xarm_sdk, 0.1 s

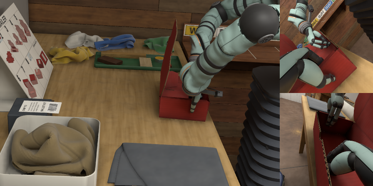R 364 -52 22, -31 18 -93, 61 79 -5, 0, tips 12 41 102, 18 38 104, 5 40 104. L 410 102 45, -2 -17 -98, 8 98 -17, 3, tips 13 -27 104, 17 -43 106, 5 -43 106. Base. Camera 615 1386 645, -2 -92 -40, -100 -1 7
right.set_servo_cartesian([364.1, -51.8, 22.2, -176.7, -21.0, 141.2])
right.set_gripper_position(0)
right.move_thumb(11.5, 40.8, 102.1)
right.move_index(17.5, 37.6, 103.9)
right.move_middle(4.7, 40.0, 104.0)
left.set_servo_cartesian([409.5, 102.0, 45.3, -169.9, -0.2, 175.3])
left.set_gripper_position(35)
left.move_thumb(12.8, -27.4, 103.9)
left.move_index(17.2, -43.2, 105.6)
left.move_middle(4.6, -43.4, 105.6)
base.move(0.0, 0.0, 0.0)

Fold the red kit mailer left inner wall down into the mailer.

right.set_servo_cartesian([358.0, -52.1, 21.8, -176.7, -21.0, 139.2])
right.move_thumb(16.2, 62.8, 89.1)
right.move_index(15.6, 21.6, 94.8)
right.move_middle(4.7, 30.0, 99.0)
left.set_servo_cartesian([410.6, 102.1, 45.8, -169.9, -0.1, 175.3])
left.set_gripper_position(0)
left.move_thumb(14.3, -55.3, 90.9)
left.move_index(15.6, -21.6, 94.0)
left.move_middle(4.2, -33.6, 100.1)
base.move(-0.1, 0.1, 0.0)
